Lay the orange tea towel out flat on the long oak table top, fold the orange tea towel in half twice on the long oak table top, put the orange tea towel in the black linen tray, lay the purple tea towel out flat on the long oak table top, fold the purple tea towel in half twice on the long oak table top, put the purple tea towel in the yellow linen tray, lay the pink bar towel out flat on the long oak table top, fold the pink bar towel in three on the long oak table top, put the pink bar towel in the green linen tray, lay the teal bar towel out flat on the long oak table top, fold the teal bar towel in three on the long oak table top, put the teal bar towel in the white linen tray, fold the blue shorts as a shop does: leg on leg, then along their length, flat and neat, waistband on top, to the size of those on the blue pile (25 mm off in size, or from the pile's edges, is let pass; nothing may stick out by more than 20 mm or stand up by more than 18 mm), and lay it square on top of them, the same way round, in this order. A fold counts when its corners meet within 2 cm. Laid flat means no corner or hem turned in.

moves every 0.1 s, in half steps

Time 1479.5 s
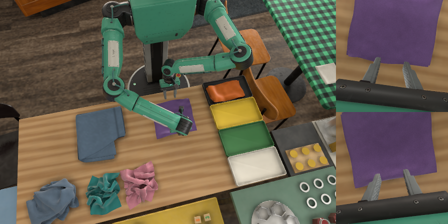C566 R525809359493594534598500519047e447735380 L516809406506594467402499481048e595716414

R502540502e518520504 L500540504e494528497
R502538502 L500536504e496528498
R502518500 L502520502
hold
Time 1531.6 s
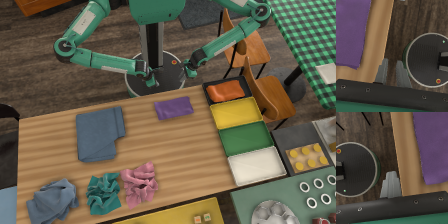C566 R496807428541591510524500403000e386726427 L532806437458590490477500597018e630718482

L500500500500500500497
hold
L498498502498500500497
L500498502500500500500
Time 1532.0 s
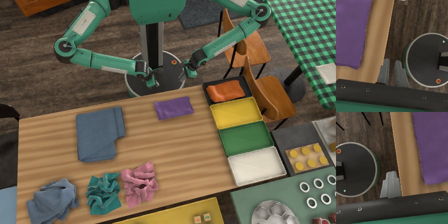C566 R497807427541591510524500403000e386726427 L532806437458590490477500597012e630718482

L500498504500500500497
hold
L500498502500500500497
hold
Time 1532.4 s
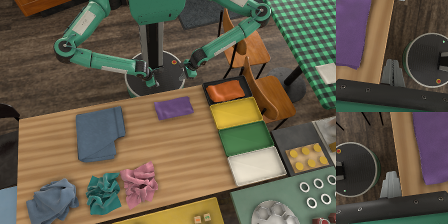C566 R496807427541591510524500403000e386726427 L532806437458590490477500597001e630718482

R503502486 L503502486
R512510455 L511510453
R519516430 L517516425
R520518420 L520520416
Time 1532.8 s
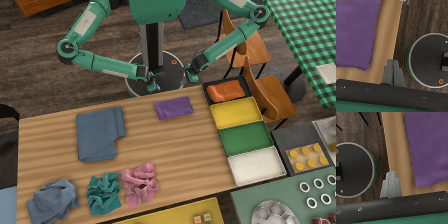C566 R499809419540591510524500403000e390728426 L534808428458590490477500597001e629721479

R518516417 L520520418
R518516419e538514486 L520518420e473520471
R518516421e542516486 L518518421498500498500
R518516419e544520486 L520518420
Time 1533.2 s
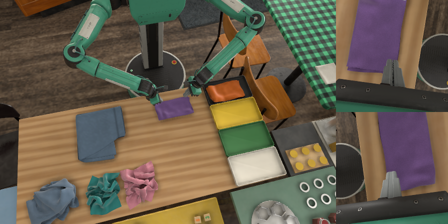C566 R503813401540591510524500403000e397731423 L538812409458590491477500597001e623725474

R515514433e537520490 L516514435
R507506467500502500500e521512494 L509508469
R503498494
R500496504
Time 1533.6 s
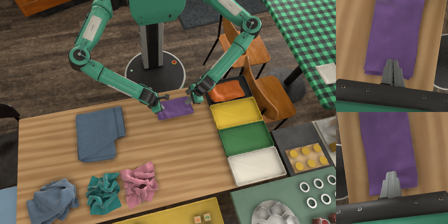C566 R505815392541591510523501403000e402734422 L540815401459591491477500597001e620728471

hold
hold
hold
R500500500 L498498500
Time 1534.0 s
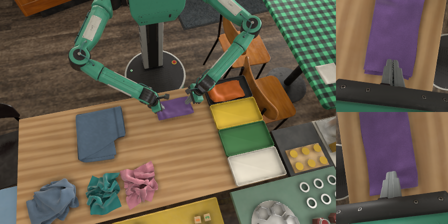C566 R505815392541591510523501403000e402733422 L541815401459591490477500597001e620728471

hold
hold
hold
R502510504 L502510502
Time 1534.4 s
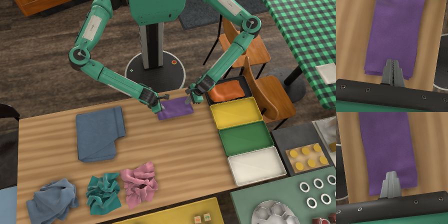C566 R505815391541591510523500403000e402734422 L540815401459591490477500597001e620728471

R502520504 L504522502
R504524502 L504526502
R504522502 L504524502
R504524504 L504524502
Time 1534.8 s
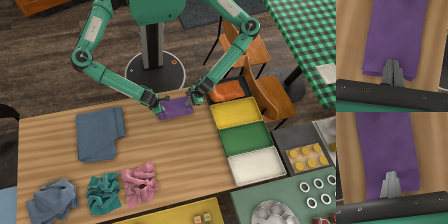C566 R506821392541591510523501403000e403736421 L541821401459591490477500597001e619731471

R502522504 L504522504
R502512502 L502512504
L502504502
hold
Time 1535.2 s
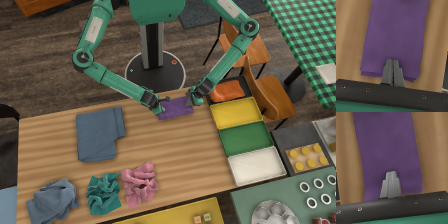C566 R506823392541591510523500403000e404738422 L541823401459591490477500597001e619733471

hold
hold
R501500506498508500500 L500502498500506500500
R505500513500514498500 L501502494500514500500
R505500515500516500500 L499502492500518500500
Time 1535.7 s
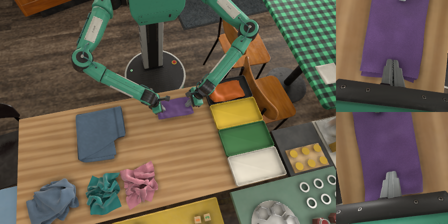C566 R506823393542590507517500401000e403738422 L542823400458590493484500599001e618734470

R505500515500518500500 L499502492500518500500
R505500515500518500500 L499502492500518500500
R505500515500518500500 L501502490500518498500
R503502514500518500500 L501502490500518498500
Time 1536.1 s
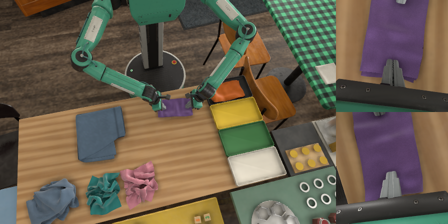C566 R507823396542591501503500400000e403736422 L542823397458591499497500600001e616737469

R503500514500518500500e504490498 L499502490500518500500
R503500514500518500500 L499502492500516500500
R504502517500516500500 L501502492500516500500
R505502515500516500500 L501502492500518500500
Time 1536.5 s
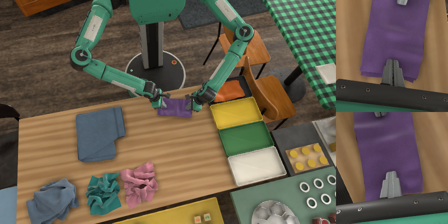C566 R508823398542591496491500400000e403734421 L542823395458590504509500600001e612738467

R505502515500518500500 L499502492498518500500
R505502513500518500500 L501502490498518500500
R505500515502518500500 L501502490500518500500
R505502515502518500500e508500497 L501502492500518500500
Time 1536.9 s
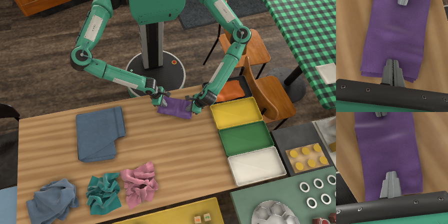C566 R509823401541591490477500403000e403734421 L542823393458590509522500597001e609740464

R505502513500518500500 L501502492500518500500
R505502515500516502500 L501502492500518498500
R505502515500516502500 L501504490500518498500
R503502514500518500500 L501504490498518500500
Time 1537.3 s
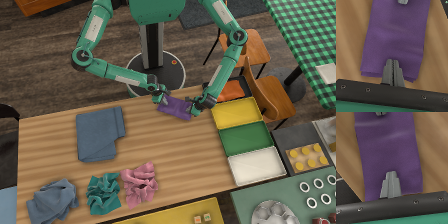C566 R510823403539591485465500406000e404734421 L542823391460591515535500594001e604741462

R503502514500518500500 L501504490498518500500
R505502515502518500500 L503504490500518500500
R507504515502518500500 L503504492500518500500
R505502515500516500500 L501504492500518498500
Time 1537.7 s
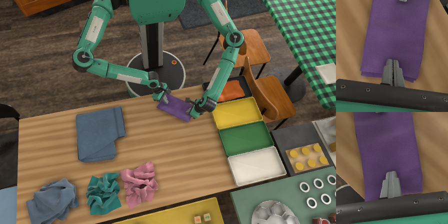C566 R511823405537591480453500412000e404737421 L543823389462590520547500588001e599742459

R505502515500516500500e512508499 L501504492500516498500
L500504496500510500500
R502502504500504502500
hold
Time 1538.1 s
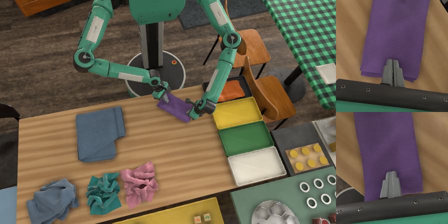C566 R511823407536591478447500415000e406737421 L543823388464590522552500585001e595742457

hold
hold
hold
R506502505500506500500 L498504502498508500500
R509502509500514500500 L494504499498514500500
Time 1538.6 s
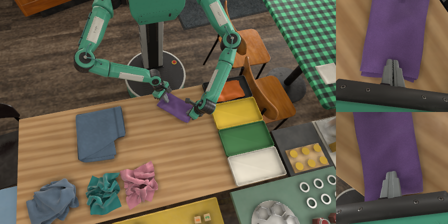C566 R512823407535591476445500417000e406738421 L542823387464591523555501583001e595742457

R513502511500518500500 L492504499500516498500
R513502513500518500500 L492504501500518498500
R513502513500518500500 L492504501500518500500
R513504511500518500500 L492504501500518500500
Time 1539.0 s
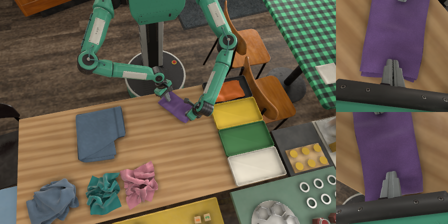C566 R514823409532590472434500425000e409741421 L541823387468591527565500576001e590743455

R513504511500516500500 L492504501500518500500
R513502513502516500500 L492504499500518500500
R513502511502518500500 L492504499500518500500
R513504511500518500500e526510497 L492504501500518500500
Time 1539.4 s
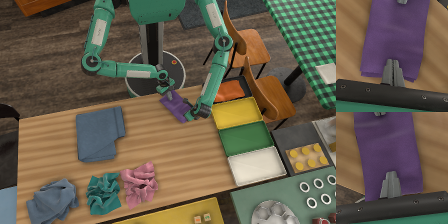C566 R517823411528591468425501434000e413744421 L540823386472591532575500566001e584743453

R513502511500518500500e528510497 L492504501500518500500
R515502514500518502500 L492504501500518500500
R513502511500518502500 L492504501498518500500
R513500511500516500500 L492504501498518500500
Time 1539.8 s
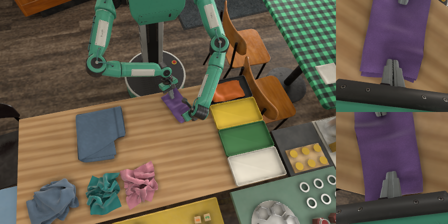C566 R520823414523591465417500445000e418746420 L539823386476591534583500556001e579744452

R511500511500516500500 L494504501500518500500
R511502513500518500500 L492504501500518500500
R511502513500518500500 L492504503500518500500
R511502513502518500500 L492504503500518500500
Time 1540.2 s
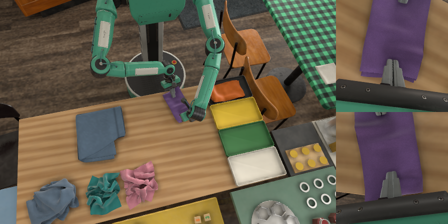C566 R522823416519590462410500456000e423749421 L537823385481591537589500545001e573744450

R513502513502518500500 L494504503500518500500
R513502511500518500500 L492504501500520500500
R513502511500516502500 L492504501500518500500
R511502513500516502500 L492504501500518500500
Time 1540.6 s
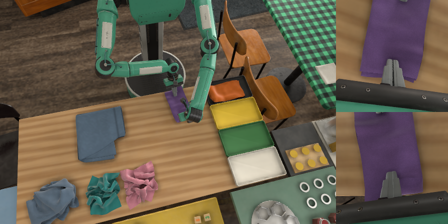C566 R524823418514591460405500468000e428752421 L536823384486591540594500533001e566745449

R511502513500518500500 L494504501498518500500
R511500511500518500500 L494504503498518500500
R507500507 L496504504
L496504504500504500500
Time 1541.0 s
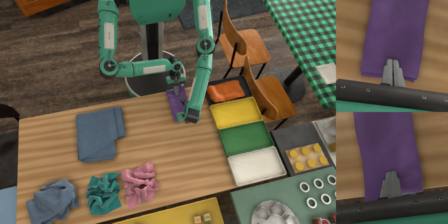C566 R526823420510591459403500477000e433754422 L535823384490591541597500524001e561745449

Re502496498
hold
hold
hold
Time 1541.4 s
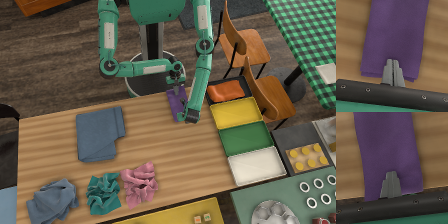C566 R526823420510590459403500477000e433753421 L535823384490591541597500523001e560745449

R499500508 L497504512
R498502516 L496504518
R498502518 L496506522
R496500520 L496506522
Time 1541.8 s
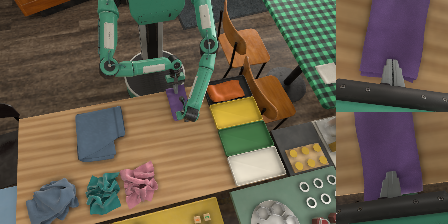C566 R526823422510590458403500477000e433754422 L535823386490591540597500523001e566744449

R494502520 L496506522
R496502518 L496506522
L496506518
hold
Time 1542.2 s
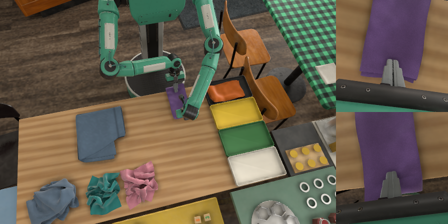C566 R526823425510590458403500477000e433755422 L534823389490591540597500523001e571743450

hold
hold
R498482502 L501486506
R498464504 L501468506
R500454502 L502454504
